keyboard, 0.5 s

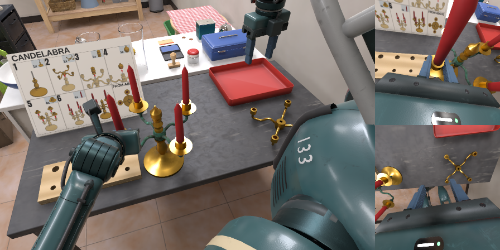R 196 338 607, 0 100 0, 91 0 41, 60. L -179 425 394, -10 58 81, 99 0 12, 27. Base. Camera 635, -2 71 70, 100 3 0

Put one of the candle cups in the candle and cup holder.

L> r10 x27
